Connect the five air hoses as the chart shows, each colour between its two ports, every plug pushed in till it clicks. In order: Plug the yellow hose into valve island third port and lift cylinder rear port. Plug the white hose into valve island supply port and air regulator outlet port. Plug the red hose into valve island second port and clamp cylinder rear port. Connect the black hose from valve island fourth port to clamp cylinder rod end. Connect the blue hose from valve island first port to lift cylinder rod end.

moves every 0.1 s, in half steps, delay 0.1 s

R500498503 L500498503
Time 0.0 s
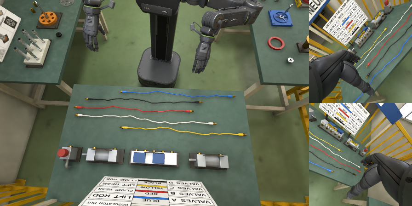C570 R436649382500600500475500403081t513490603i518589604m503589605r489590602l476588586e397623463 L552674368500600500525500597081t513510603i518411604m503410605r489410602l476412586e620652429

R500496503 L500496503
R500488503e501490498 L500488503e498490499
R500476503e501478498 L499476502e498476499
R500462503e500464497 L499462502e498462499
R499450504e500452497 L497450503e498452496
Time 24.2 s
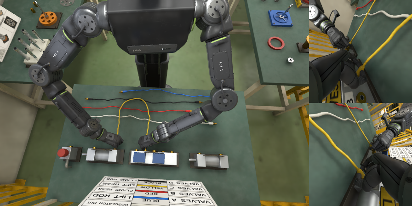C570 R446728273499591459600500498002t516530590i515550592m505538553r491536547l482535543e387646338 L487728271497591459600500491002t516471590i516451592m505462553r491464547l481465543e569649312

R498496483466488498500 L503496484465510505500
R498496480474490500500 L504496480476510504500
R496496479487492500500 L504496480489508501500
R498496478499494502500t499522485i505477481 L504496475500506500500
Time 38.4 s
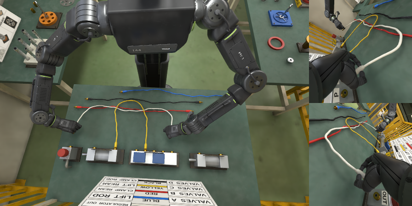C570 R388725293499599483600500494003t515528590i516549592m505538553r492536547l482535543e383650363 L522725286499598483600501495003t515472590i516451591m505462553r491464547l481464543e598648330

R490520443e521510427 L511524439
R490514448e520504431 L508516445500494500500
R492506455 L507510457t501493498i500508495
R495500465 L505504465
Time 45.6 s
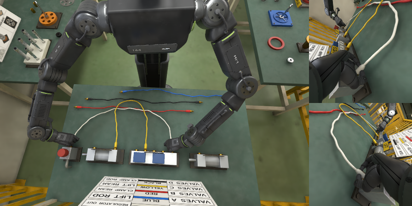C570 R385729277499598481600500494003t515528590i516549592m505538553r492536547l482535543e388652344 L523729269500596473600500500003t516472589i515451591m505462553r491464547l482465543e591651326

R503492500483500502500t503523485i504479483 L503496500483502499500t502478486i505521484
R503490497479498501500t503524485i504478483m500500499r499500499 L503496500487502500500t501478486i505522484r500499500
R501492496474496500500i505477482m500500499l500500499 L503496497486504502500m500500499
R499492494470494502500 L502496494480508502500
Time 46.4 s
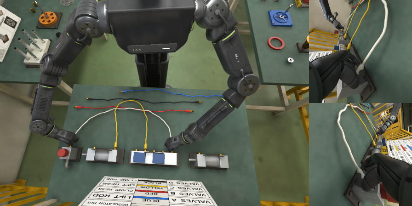C570 R385727275501589454600500501002t517529590i515549592m505538553r491536547l481535542e387654353 L523728268496587451600500491001t516470589i516451591m505462553r491464547l481465543e594652329

R498498486464490500500 L504496483469512503500
R498496483476490498500 L502496478479512504500
R498498478490492500500 L502496476490510502500
R496498476500494500500 L501496473500508500500t501480488i505522482l500499500
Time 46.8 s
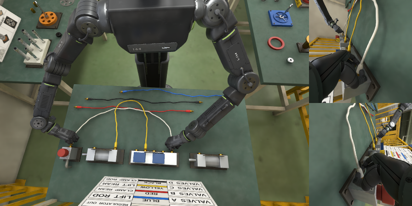C570 R385727275504581442600500506001t519530590i515550592m505538553r491536547l481535542e389656354 L523728267491581441599500485001t517470588i516450592m505462553r491464547l481465543e594653331

R497498475504496501500 L501496473506504499500
R497498475506498502500t498521485i506476480 L501496473
R498498478504500501500i506476481
Lt501479488i505522484
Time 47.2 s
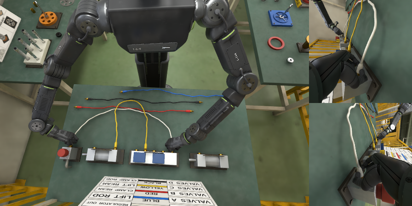C570 R385727273505582443600500509001t520530590i515550592m505538553r491536547l481535542e390656350 L523728265490582444598500482001t518469588i516451591m505462553r491464547l481465543e593653330

hold
hold
R499498494500500500500t499517489i504481487 L499498492500500500500t500484491i504518488
R500496503t499506497i501492497 L497498500t499495498i501507497
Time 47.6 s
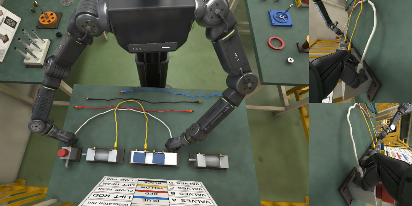C570 R385727273505583444600500509001t520530590i515550592m505538553r491536547l481535542e390656349 L523728265490582444598500482000t518469588i515450592m505462553r491464547l481465543e593653330

R502496504t500499500i500500501 L499500502t500501500i500501500
Rt500499500i500501500 L500500503500500500500t499501500i500499500
R502498501t500498500i500502500 Lt499501500i500499500e502494494
R502496504t500498500i500502499 L502494504t499502500i500498499
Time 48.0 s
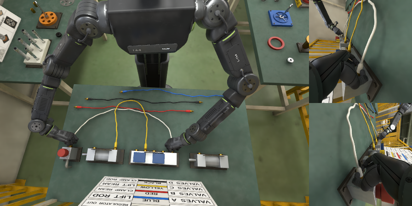C570 R385726273505583444600500509004t521528590i515551593m505538553r491536547l481535542e389656351 L523728265490582444598499482004t518472588i515449592m505462553r491464547l481465543e593653330

R500476513t498495500i499505499m500500501r500499501l500500501 L504472514t500503500i500497499
R500454523501504498500t496494501m500499505r501498503l501498502e469472545 L508450525502496501500t500504500i500496499
R499444533504516495500t495497500m500500505r500499505l500499503 L514442534505484504500t500501500i500498500
R501446537506530492500t496499500m500500505l501498504 L516444541508470506500t499500501i500498500m500501503r500501502l500501502
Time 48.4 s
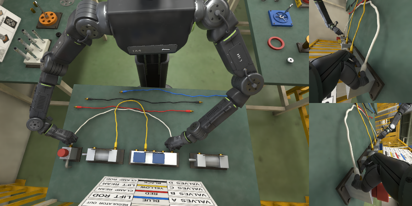C570 R384721275504583444600500506012t517523590i514556592m505537557r492534550l482533544e385653358 L524722268491582444599500484009t518475588i515445591m505462553r491464547l481465543e598648330

R501452540508538491500m500500505r500500502l501500505 L518452545511460509500t498500502m500501506r500502503
R500458541509542489500r500500502 L519458546511456512500t497501502m500502506r500502506l501502504
R499462546512544489500 L524464547511454512500t498502501m500500506l501502503
R499468548512544489500m500500501r500500502l500500501 L528468548510452510500m500500504l501501504
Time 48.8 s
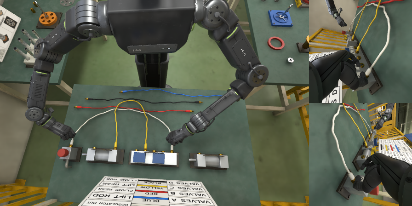C570 R384715282496586449599495484011t515523590i514557592m505537561r491534553l482533549e380646370 L527715275499586448600505507009t515476590i515444591m505464559r491466552l482467546e604651342

R500470551512544489500t499500500m500500501r500500502 L529472549511452509500r500500502l501500503
R499474553509544489500i500499499l500500501e486454568 L531476551511452509500i499500500r500500502l500500502
R497476554509544489500 L531480554511452509500m500500501
R496480556509544489500i500499500r500500501 L531484554511454509500r500500501l500500501
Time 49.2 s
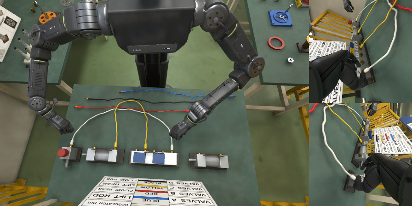C570 R383710290489589456591491459011t514523590i514556591m505537562r492534555l482533550e377639381 L532711283507589455594509533010t515477590i514444591m505464562r491466555l482467549e606656356

R494484555512544489500 L531486554511454509500
R494488555512544489500 L531488554511454509500
R494492555512544489500e509474556 L530490555511454509500
R494494555510544490500e515482558 L530492558512452510500
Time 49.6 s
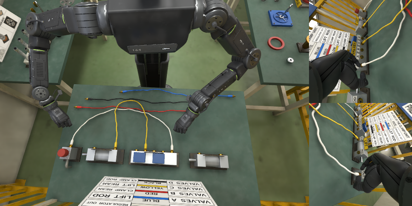C570 R382709299485593465577489437011t514523590i514556592m505537562r492534555l482533550e377633391 L537709292513592463582511556010t515477590i514444591m505464562r491466555l482467550e606658368

R495496557510544490500e518484558 L530496558512452510500
R495498557510544490500e516480554 L532498556511452509500
R496500559510544490500e515478551 L530500555511454509500
R498502557510544490500e524490553 L530502555511454509500
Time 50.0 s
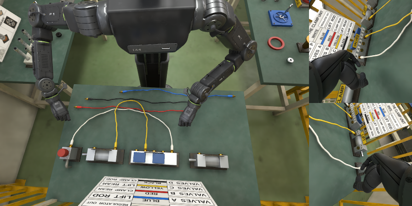C570 R381708308483595474561489422011t514523590i514556592m505537562r492534555l482533550e379631398 L541709300515595472566511574010t515477590i514444591m505464562r491466555l482467550e606659377

R496504556510546490500e534506556 L530506555512454510500
R496508556509546489500e549524560 L530510555512454510500
R494514555510546490500e563544561 L530516555512454510500
R494520552512544489500e576558559 L531520554514454508500
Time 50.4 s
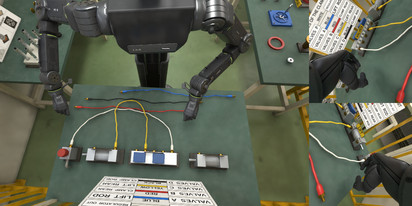C570 R380709317483597483539491408011t514523590i514556592m505537562r492534555l482533550e384631407 L546710309515597482544509589010t515477590i514444591m505464562r491466555l482467550e604659388

R494526549512544489500e585570551 L530526552514454508500
R496530546512544489500e589574539 L529532549514454508500
R496538540512546489500e584572527 L526540544512456507500
R496544533510542490500 L524546540512458507500
